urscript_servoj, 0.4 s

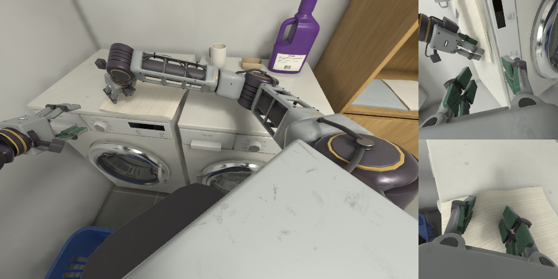R joints 71 34 -66 94 45 -72 45, 741 -94 36, 66 14 -74, 20 -98 0, 60. L joints 66 58 -70 119 55 -33 -64, 628 71 75, 65 -64 -41, -30 29 -91, 63. Torso joints 192. Camera 86 -46 422, 50 -38 -78, -61 -79 0
servoj([1.2328, 0.5946, -1.1589, 1.6442, 0.7911, -1.2529, 0.7789]) # right
rq_move(119) # right
servoj([1.1558, 1.0165, -1.2228, 2.0800, 0.9623, -0.5702, -1.1170]) # left
rq_move(112) # left
set_torso([0.192])

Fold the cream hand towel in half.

servoj([1.2329, 0.5424, -1.1688, 1.6285, 0.7770, -1.2545, 0.7781]) # right
rq_move(120) # right
servoj([1.1561, 1.0163, -1.2230, 2.0794, 0.9633, -0.5699, -1.1178]) # left
